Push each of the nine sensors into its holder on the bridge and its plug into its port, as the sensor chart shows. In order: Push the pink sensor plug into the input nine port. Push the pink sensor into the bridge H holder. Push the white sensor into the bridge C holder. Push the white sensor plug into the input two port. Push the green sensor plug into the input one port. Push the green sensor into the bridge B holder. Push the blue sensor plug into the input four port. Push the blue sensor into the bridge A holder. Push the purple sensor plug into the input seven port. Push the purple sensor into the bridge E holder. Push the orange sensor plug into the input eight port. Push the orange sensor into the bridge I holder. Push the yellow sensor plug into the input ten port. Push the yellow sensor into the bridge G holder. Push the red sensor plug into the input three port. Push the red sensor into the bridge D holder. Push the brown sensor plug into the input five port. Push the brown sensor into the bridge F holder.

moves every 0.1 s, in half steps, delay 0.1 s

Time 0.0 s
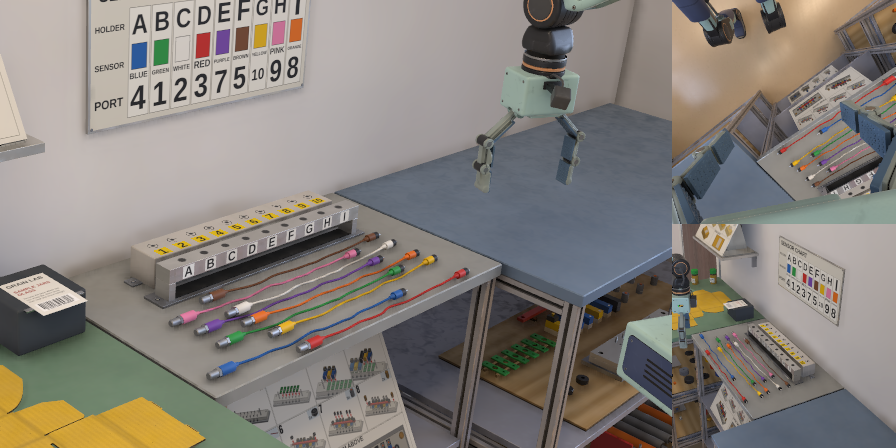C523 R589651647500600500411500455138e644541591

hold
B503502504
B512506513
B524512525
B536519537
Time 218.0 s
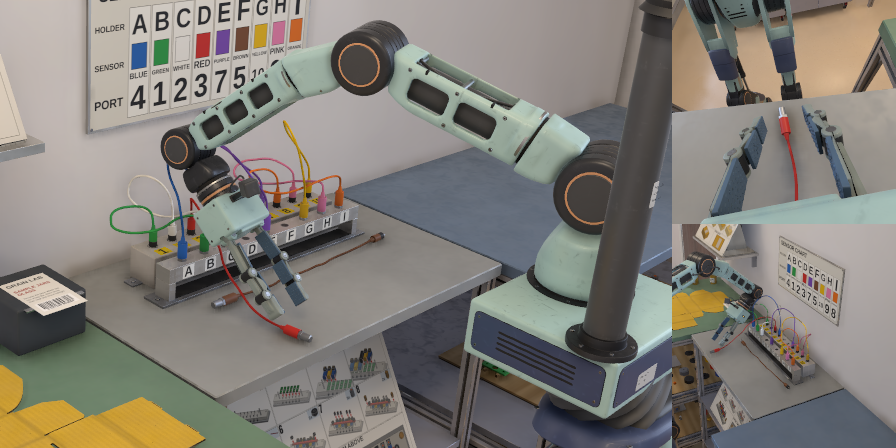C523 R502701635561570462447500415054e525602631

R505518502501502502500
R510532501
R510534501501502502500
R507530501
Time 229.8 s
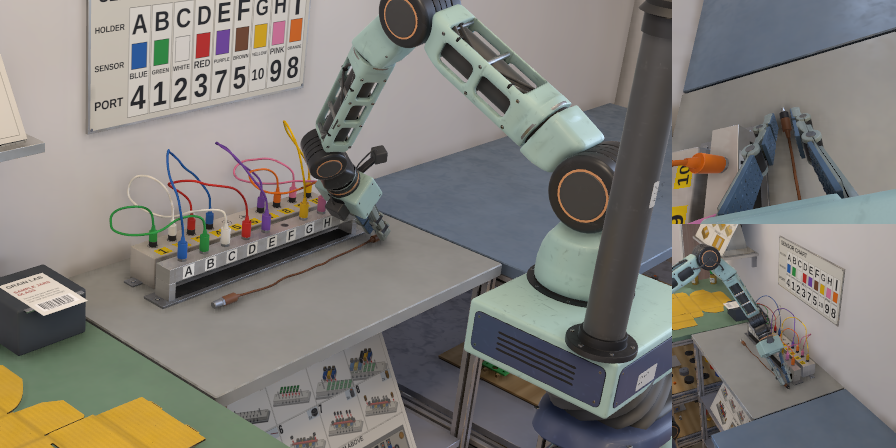C523 R540710730540570559579507439021e541588648

R500508500
hold
hold
R500504500500498500478
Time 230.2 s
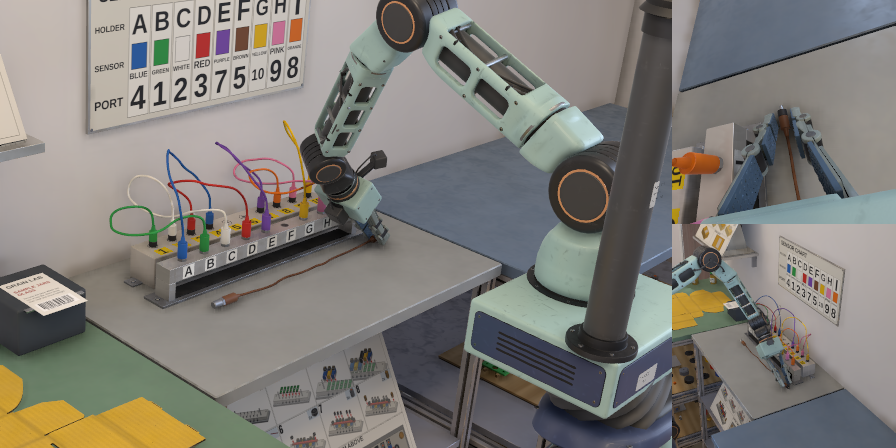C523 R540711730540570559579507439021e541589648

hold
hold
hold
hold
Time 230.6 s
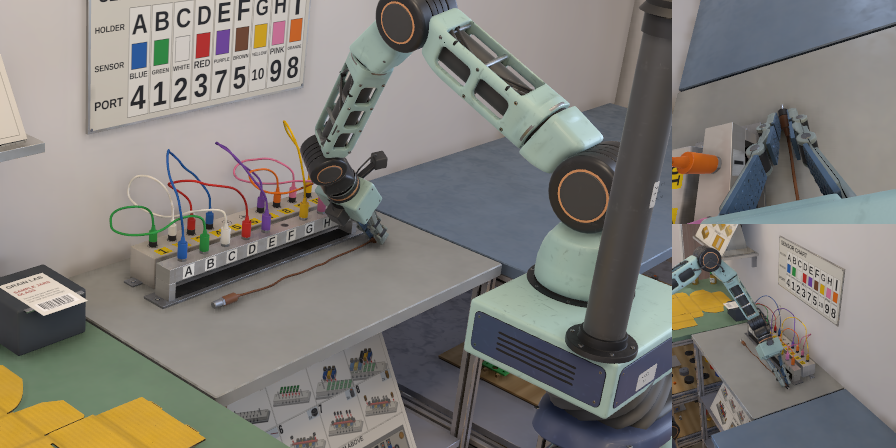C523 R541711729539570559579507439013e541589647

hold
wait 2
R493486483491510521500
R488468465480520543500
R487450455474526553500
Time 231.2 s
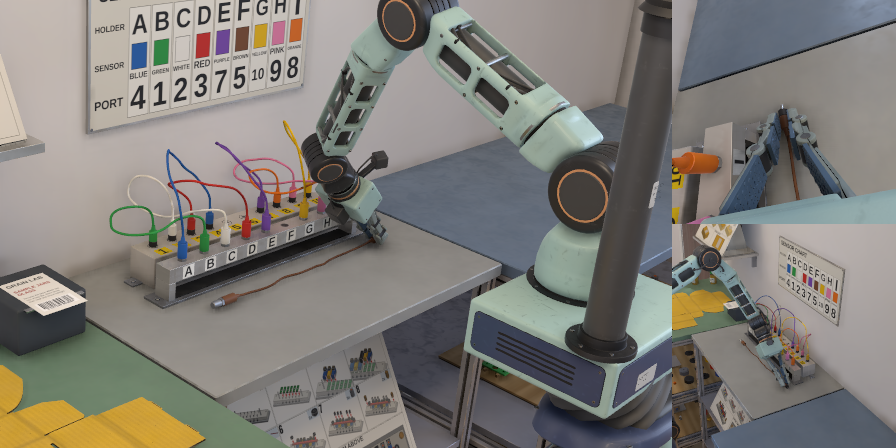C523 R539709727535576554575513435012e548580649

R480444450471530556500
R470440448469530560500
R467440452470530562500
R461440457470530562500
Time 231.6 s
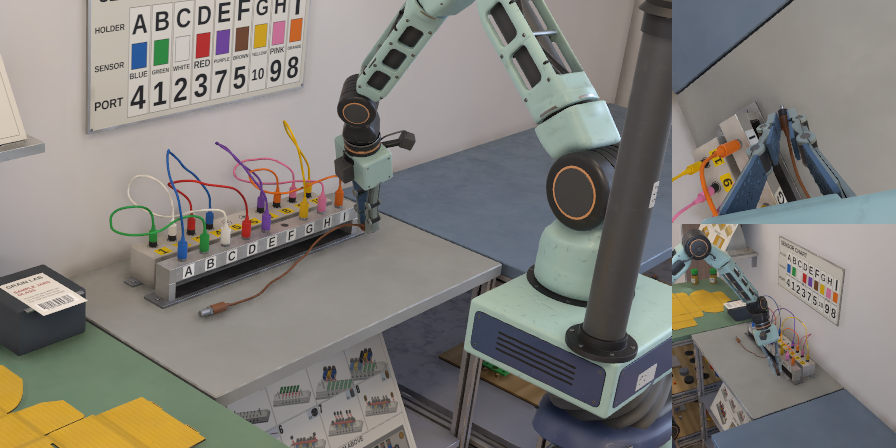C523 R534697716507594532550525417012e573563651

R456442460470530562500
R450444466470530562500
R445448470470528562500
R438454474471528564500
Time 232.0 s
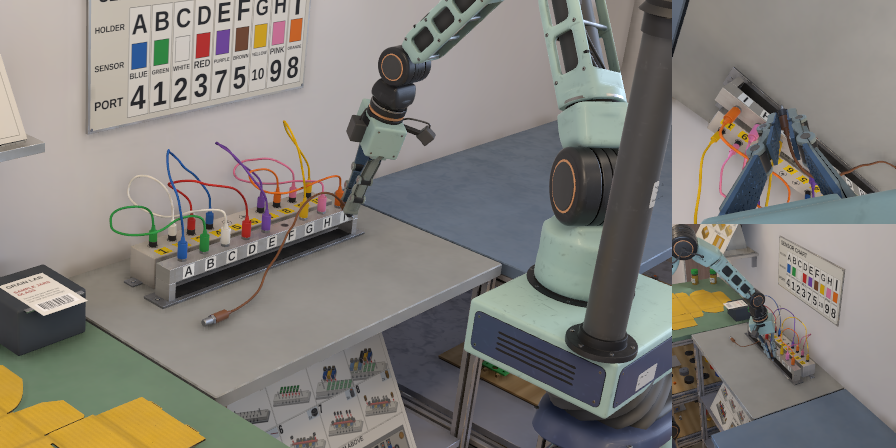C523 R524685708469594515518521404012e597560655

R432458480472528563500
R426462485475526554500
R421470488480520543500
R415484494489510526500
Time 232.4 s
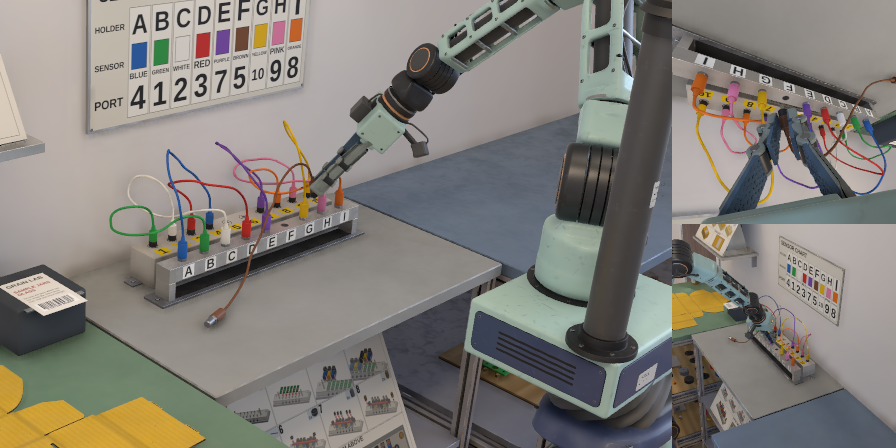C523 R509676703436576508492504400012e615570665

R410496498
R410514501
R416530504
R429544507
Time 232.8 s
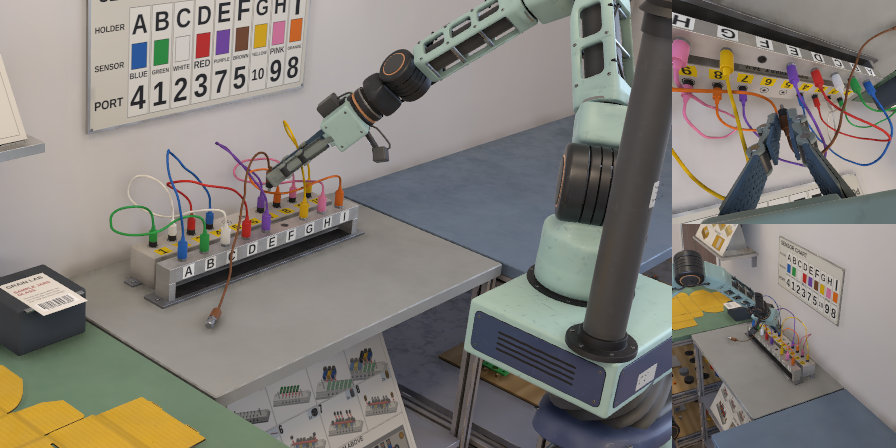C523 R492676703430571507490500401012e606574670

R439552505
R454546504
R472534504
R489516501
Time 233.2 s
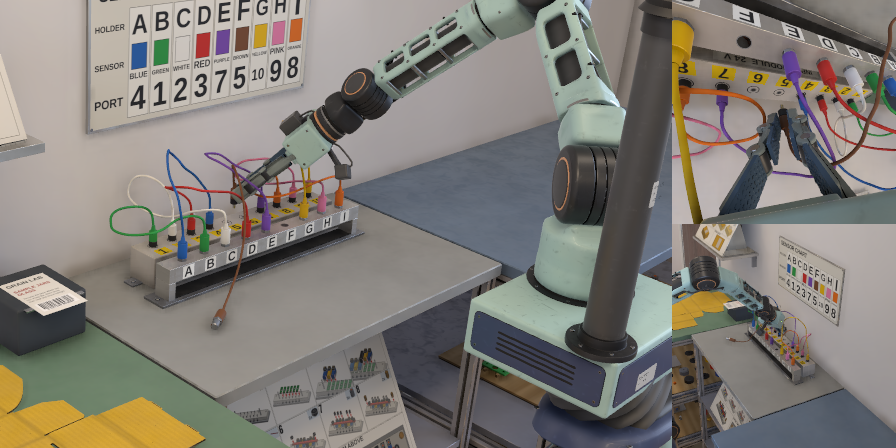C523 R478687704430571507490500401012e592582675

R497506499
hold
hold
hold
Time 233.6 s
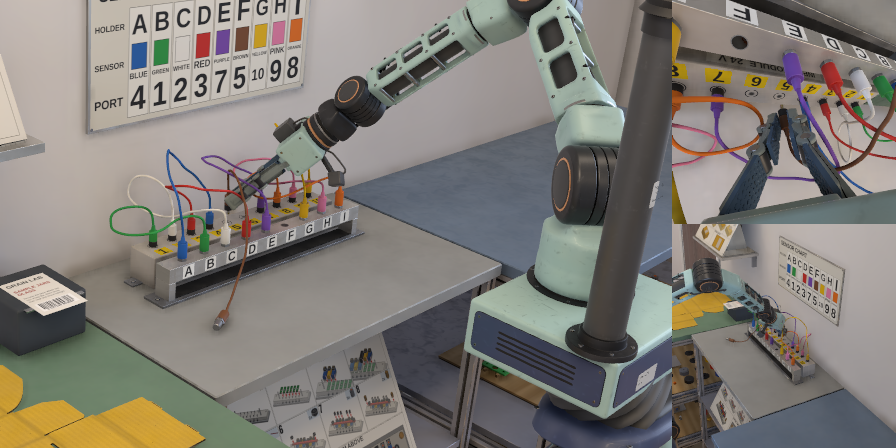C523 R477689704430571508489500401012e591584675

hold
hold
hold
hold
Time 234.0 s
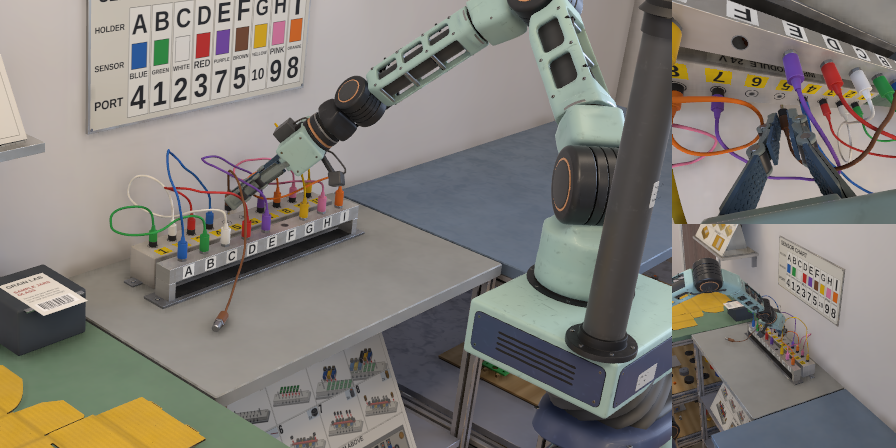C523 R477689704430571508489500401012e591584675

hold
hold
R500506500
R499514503498502501500
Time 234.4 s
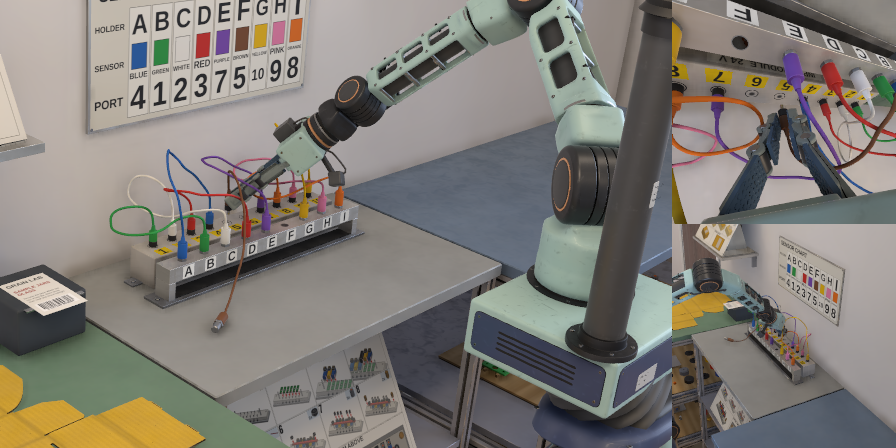C523 R477689704430571508489500401012e591584675

R499518503
R501514502
R500512500
R500512500
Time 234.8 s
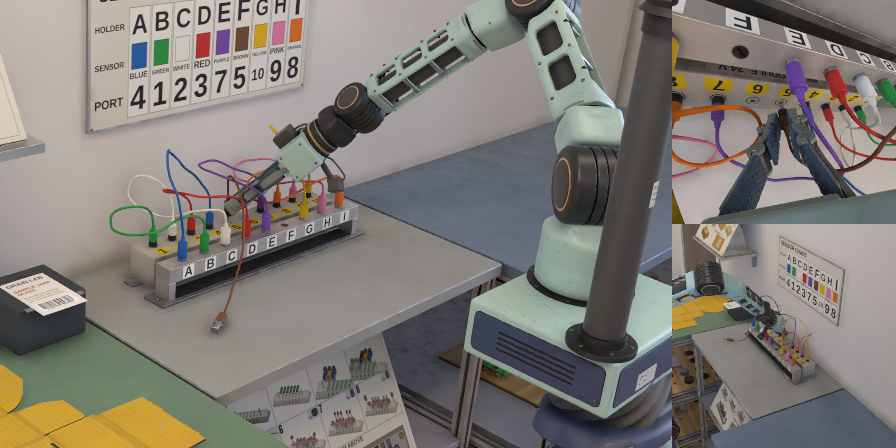C523 R477692705430571508488500401012e591587677

R500514500
R503516501
R503520501
R503524501
